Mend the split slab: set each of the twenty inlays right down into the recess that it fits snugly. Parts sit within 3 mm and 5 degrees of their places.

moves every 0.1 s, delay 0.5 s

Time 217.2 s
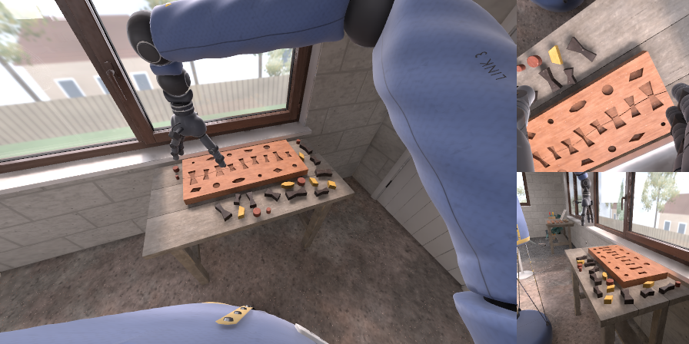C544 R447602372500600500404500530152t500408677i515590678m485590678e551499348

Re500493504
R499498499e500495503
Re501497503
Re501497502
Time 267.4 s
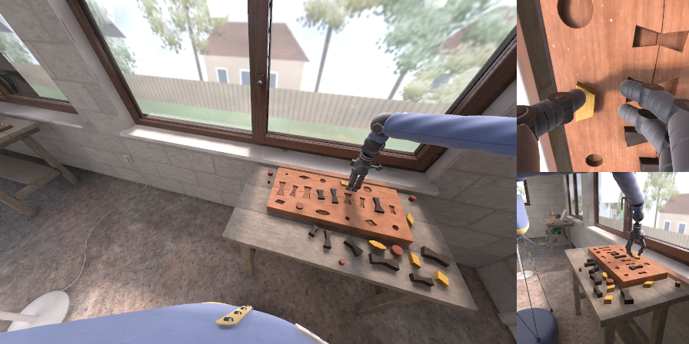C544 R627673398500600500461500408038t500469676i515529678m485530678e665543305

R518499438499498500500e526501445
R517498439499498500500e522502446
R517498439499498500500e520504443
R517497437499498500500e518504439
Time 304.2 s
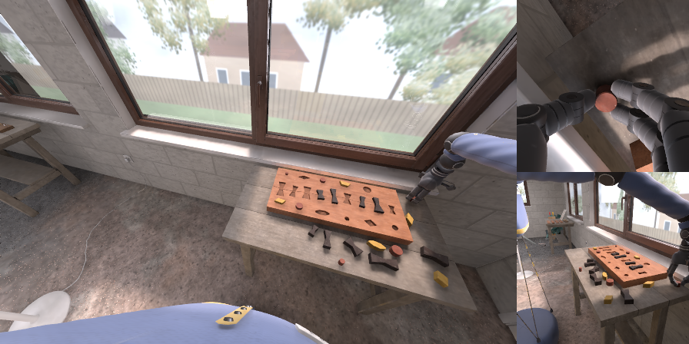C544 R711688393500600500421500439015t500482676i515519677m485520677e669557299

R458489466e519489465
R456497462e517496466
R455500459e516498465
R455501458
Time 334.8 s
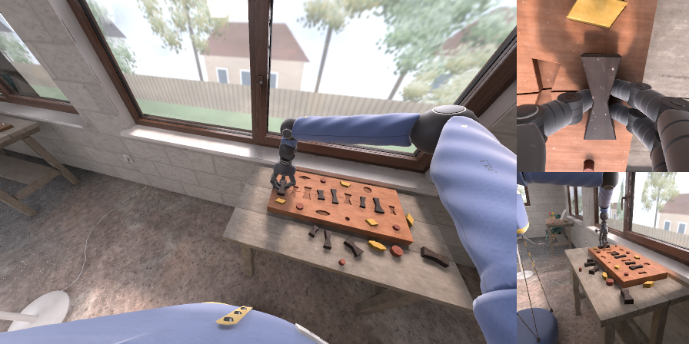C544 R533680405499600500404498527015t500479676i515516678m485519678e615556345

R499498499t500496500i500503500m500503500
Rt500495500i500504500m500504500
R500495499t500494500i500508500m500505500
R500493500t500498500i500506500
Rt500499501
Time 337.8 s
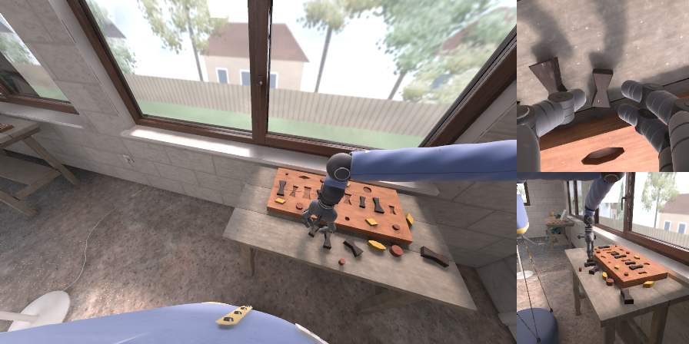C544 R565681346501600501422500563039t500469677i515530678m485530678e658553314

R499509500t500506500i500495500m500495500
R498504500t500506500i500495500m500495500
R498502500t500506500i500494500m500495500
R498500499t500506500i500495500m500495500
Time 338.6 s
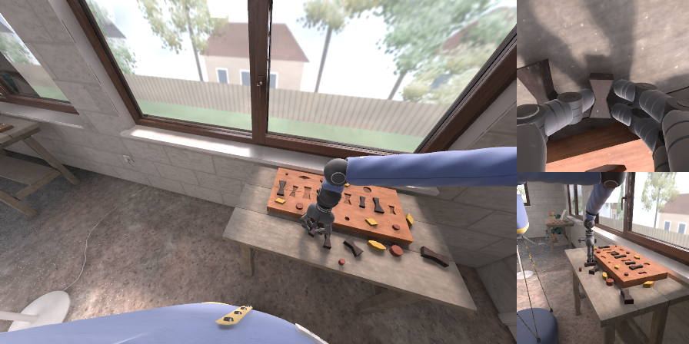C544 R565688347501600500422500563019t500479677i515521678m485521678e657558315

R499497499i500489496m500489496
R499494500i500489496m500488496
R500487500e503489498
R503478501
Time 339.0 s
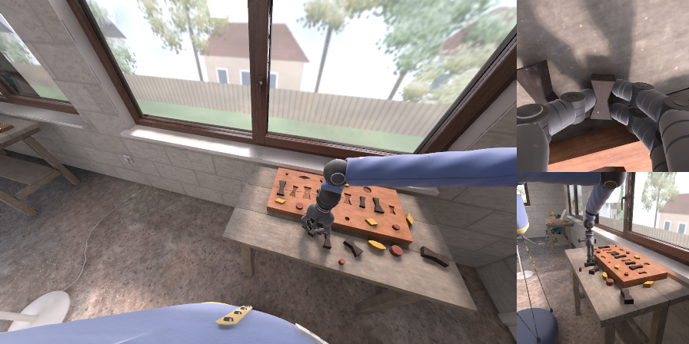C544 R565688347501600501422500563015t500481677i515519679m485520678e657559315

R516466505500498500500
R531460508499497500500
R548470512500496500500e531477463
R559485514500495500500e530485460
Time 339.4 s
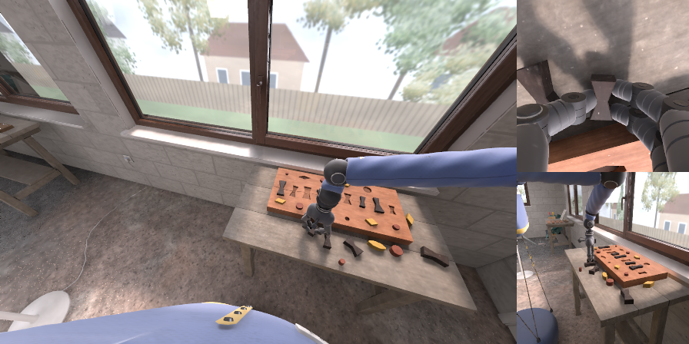C544 R565687347501600501422500563013t500483676i515518678m485519678e657556315

R563495515499494500500e529493460
R563498515500494500500e524498463
R563498515500495499500e523497464
R564499513500495499500e518497469
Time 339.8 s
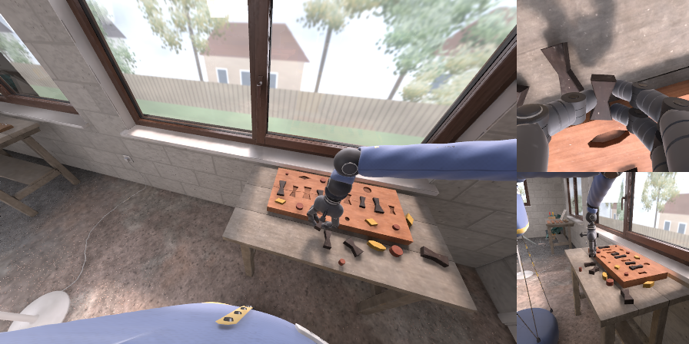C544 R575673350500600501420500560013t500483676i515518678m485519678e667546304

R565499513500494499500e516498471
R565500515501494499500e513499475
R562501517501494499500e509501482
R561499518501494499500e505500489
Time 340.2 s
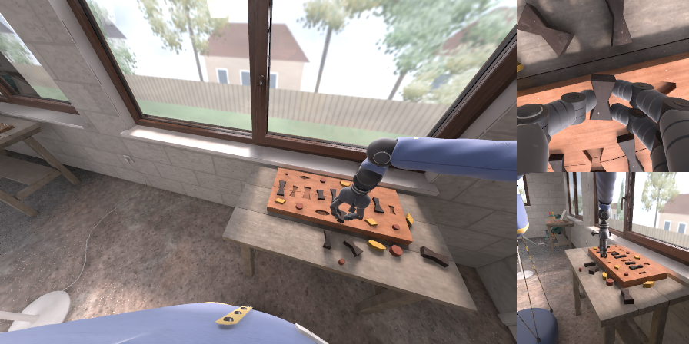C544 R603671357499600500415499553013t500483676i515518678m485519678e677543288

R560500515500495499500e503500493
R559501513500495499500e503502494
R548505511501495498500e502505497
R534510507501497498500e499506503
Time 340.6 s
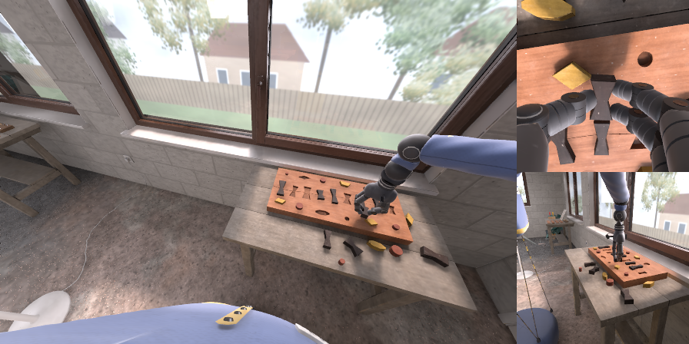C544 R632672363499600500411499545013t500483676i515518678m485519678e683542277

R519509504
R507504501501499499500
R501501499
hold
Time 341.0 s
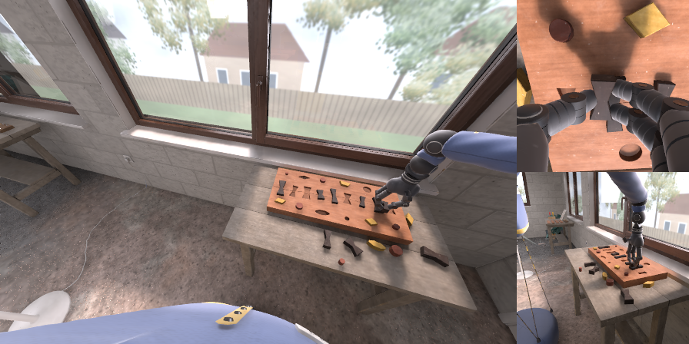C544 R656673369499600500408499538013t500483676i515518678m485519678e684542274

hold
hold
hold
R499499498502500500500
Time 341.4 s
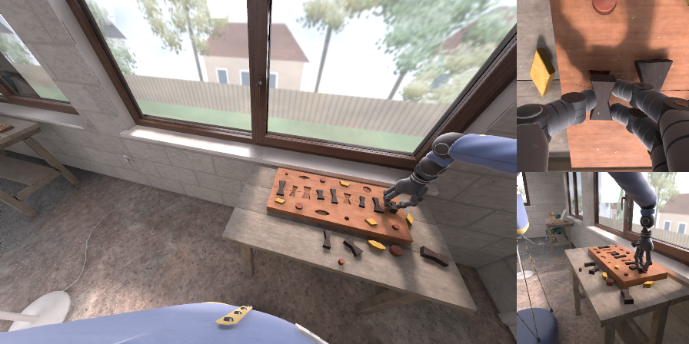C544 R666677371500600500406500535013t500483676i515518678m485519678e684543274

R500500496505500500500
R501501495506500500500
R501501496505501499500
R499501499
R498501500501500500500
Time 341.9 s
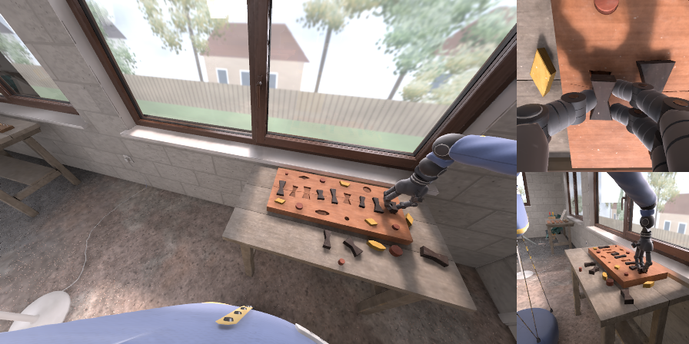C544 R666677371500600501406500535013t500483676i515518678m485519678e684544273

R498500500
R498500498499500500500
R499500498497500501500
R500500500496500502500
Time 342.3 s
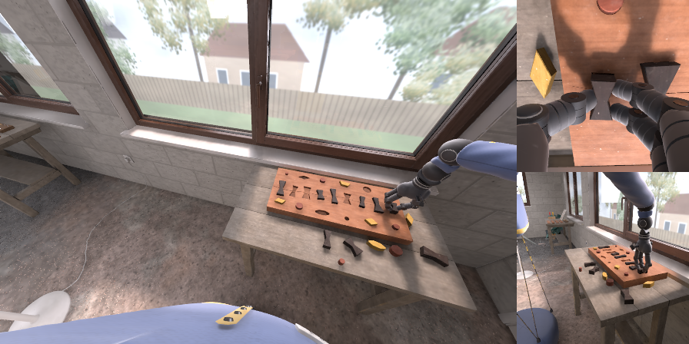C544 R667678370501600508407498536013t500483676i515518678m485519678e687545268

R499500500496500501500
R499500500497500500500
R499499500
hold
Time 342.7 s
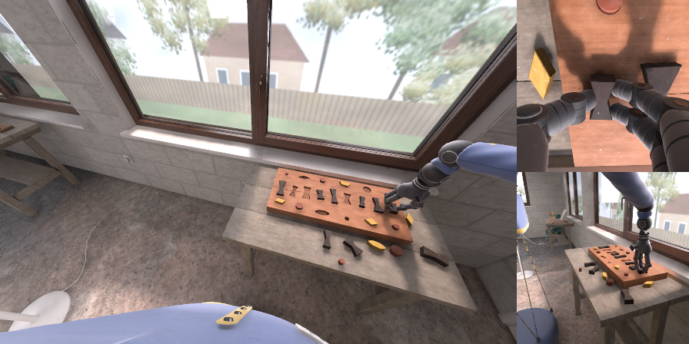C544 R667679370501600508406498535013t500483676i515518678m485519678e687545268

hold
Rt500513495i500490497m500490497
R499499500t500506498i500496499m500496499
Rt500499500i500501500m500501500
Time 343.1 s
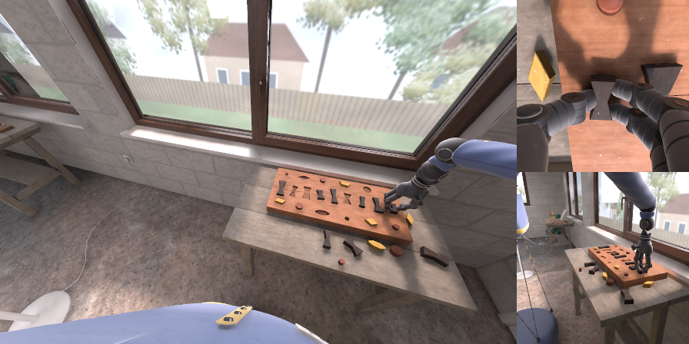C544 R667679370499600502406498535013t500483676i515518678m485519678e685545272

Rt500498500i500502500m500501500
R499498499t500497500i500503500m500503500
R499497499t500496500i500503500m500503500
R499491499t500489500i500509500m500509500
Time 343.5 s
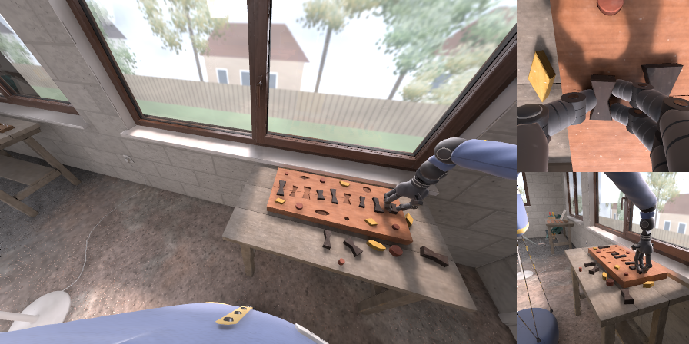C544 R667680370499600502406498535013t500483676i515519678m485519678e685545272

R500485500t500482500i500516500m500516500
R501484499t500476500i500523500m500523500
R505487497t500474500i500526500m500526500
R519493490t500479500i500521500m500521500
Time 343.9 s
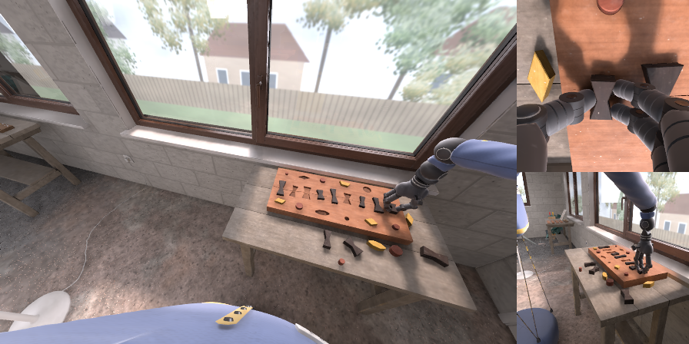C544 R667680371499600502406498535018t500480676i515521678m485521678e685545272

R533498483499499500500e505500487
R544500477m500505499e506499483
R547502476499499499500
R540510478
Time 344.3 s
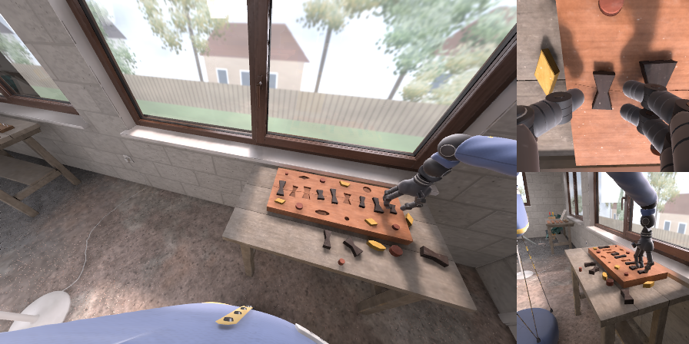C544 R668675370499600502407498535059t500458677i515540678m485540679e686543270

R529516484
R517514491499500499500
R507507496
hold
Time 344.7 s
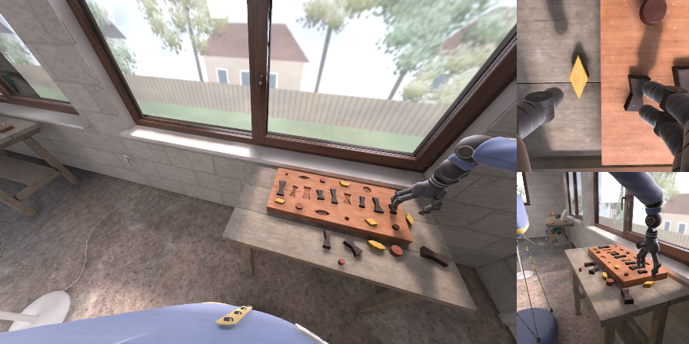C544 R684674363499600501406499534092t500442677i515556678m485556678e689542261

R499499499
hold
hold
R500504499
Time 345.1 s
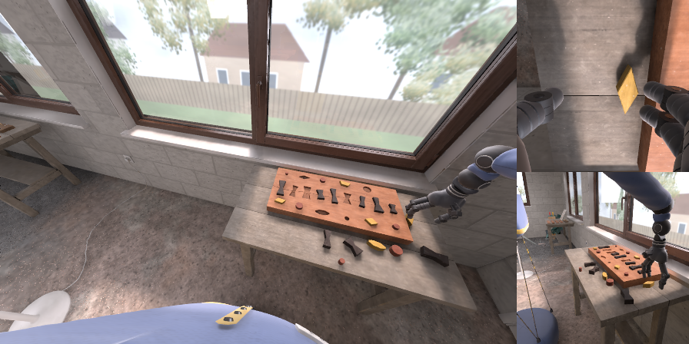C544 R696680357499600500406499534092t500442677i515557678m485557678e689545259

R500509499
R499508500
R499503500
R501500499501500499500
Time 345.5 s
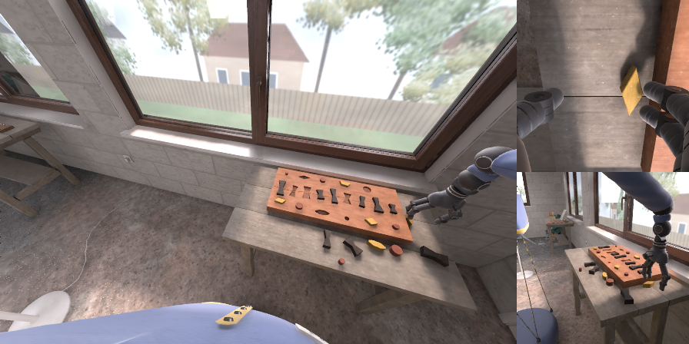C544 R696681357500600500406500534092t500442677i515557678m485557678e690545259

R504499497
R508499496
R511499496
R511498495e499499502
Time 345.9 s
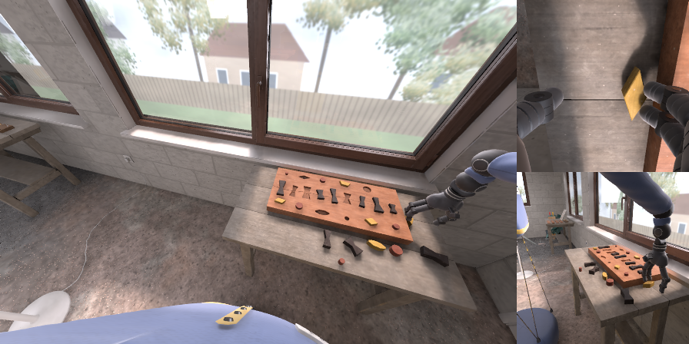C544 R696684357500600500406500534092t500442677i515557678m485557678e689547260

R510498495e499500502
R508498496i500499499
R505498497
R503493499
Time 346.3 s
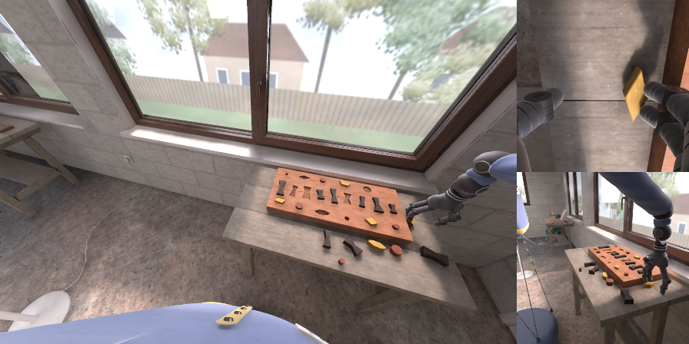C544 R699685356500600500406500534092t500442677i515557678m485557678e690548259

R500488500i500501500
R498482500
R497479500
R498485500
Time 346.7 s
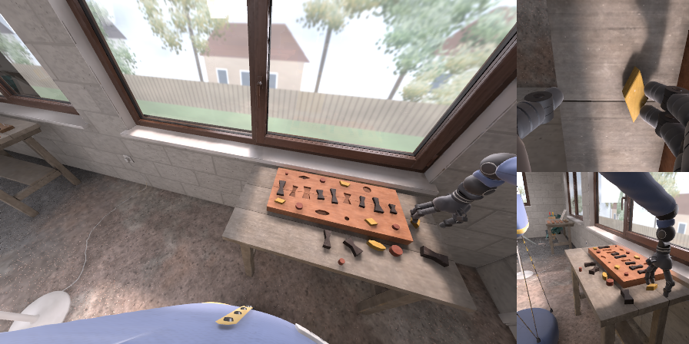C544 R704685354500600500406500534092t500442677i515557678m485557678e690547258

hold
hold
R495499501t500504500i500495500m500495500
R489498503t500512500i500487500m500488500
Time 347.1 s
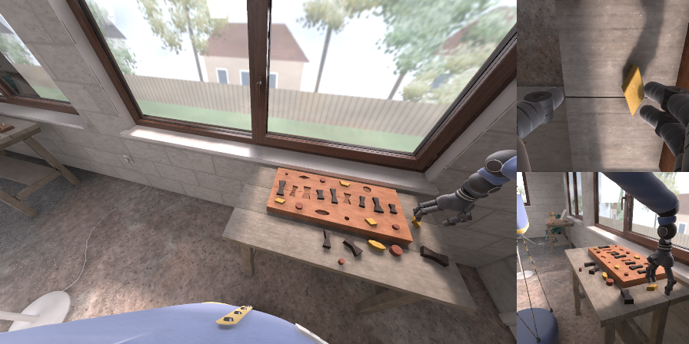C544 R704680354501600501406500534092t500442677i515557678m485557678e690545256

R482501505m500488500
R478504506t500511500i500488500m500488500e496503513
R481504505t500511500i500488500m500488500e496501513
R488502504t500512500i500489500m500489500e497503509
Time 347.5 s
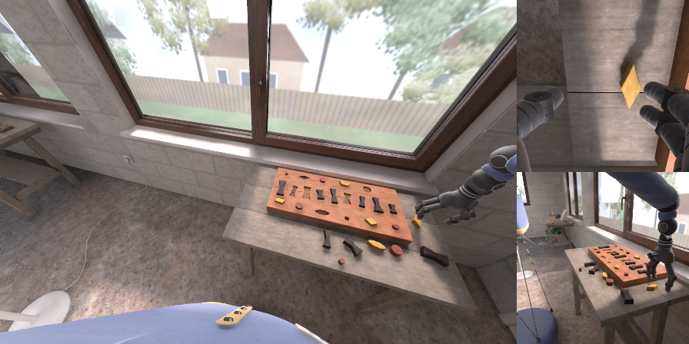C544 R704677355500600501406500534092t500442677i515557678m485557678e690544256

R494501501t500503500i500498500m500497500
Rt500502500i500498500m500498500
Rt500504499i500498500m500498500
Rt500510498i500493499m500493499
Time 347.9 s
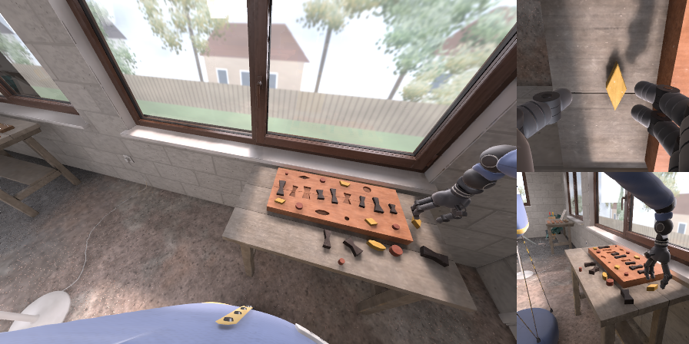C544 R696679357501600500406501534065t500455677i515543678m485543678e689544259

Rt500502500i500499500m500499500
R499499500500499500500t500504499i500496499m500496499
R499505499500498500500t500503501i500496501m500496501
R499512498500497500500i500496501
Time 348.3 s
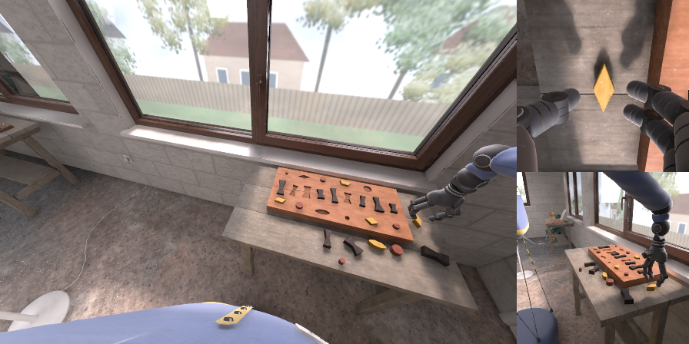C544 R694679358501600501406500534052t500462677i515536678m485536678e689544260

R499515498t500503501i500496501m500496501
R499515499500499500500t500504500i500495500m500495500
R499510499500499500500t500505500i500494500m500494500
R499504499t500505500i500495500m500494500
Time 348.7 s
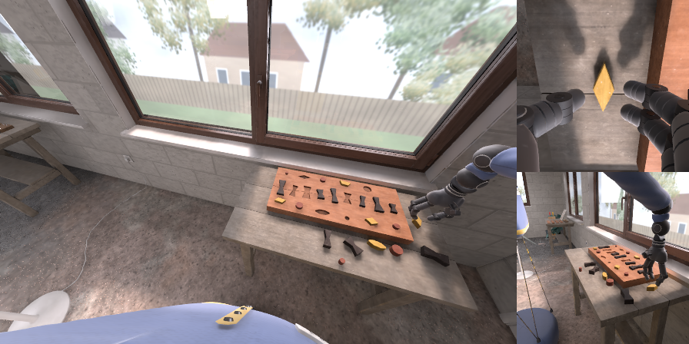C544 R695680358500600500406500533041t500468676i515532677m485532677e689544260

R499500499t500504500i500495500m500495500
Rt500504500i500495500m500494500
R499498499t500499500i500495500m500499500
Rt500502499i500498499m500498499
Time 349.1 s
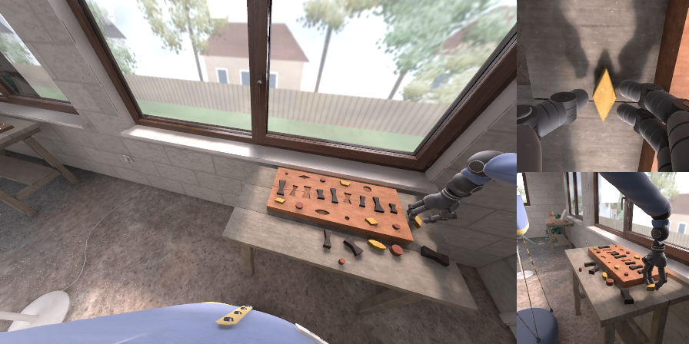C544 R695687358500600500405500530030t500473676i515526678m485526678e689548262

R499499499t500507498i500496498m500495498
R500499500t500512496i500493497m500492497
Rt500512496i500492497m500491497
R499499499t500512496
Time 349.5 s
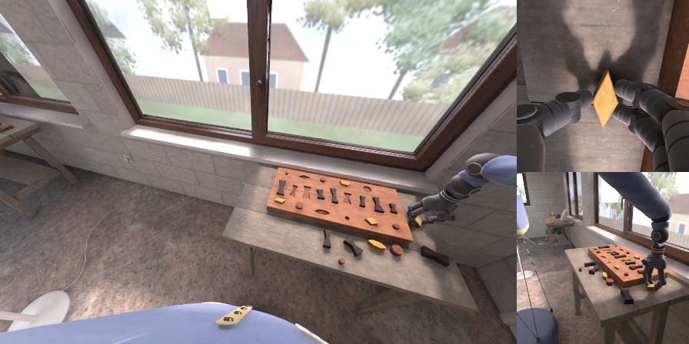C544 R695688358500600500405500530022t500477677i515522679m485521679e689548262

Rt500511496
R498498499i500492497m500491497
R498497499
R499494500
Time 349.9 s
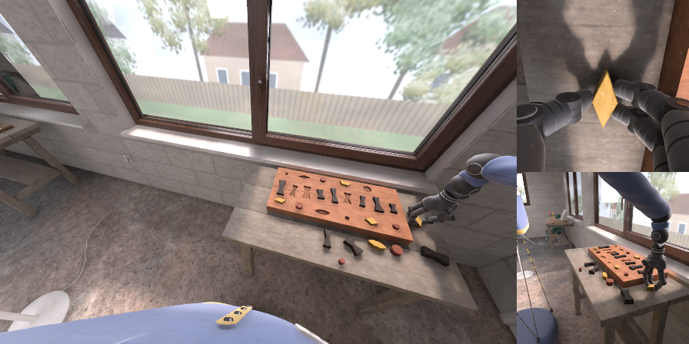C544 R695688358500600500405500530020t500478676i515521678m485521678e689548262

R499486500
R495477502500498500500
R483465508500494500500e498483504
R469459515500490500500
R455470522499485500500
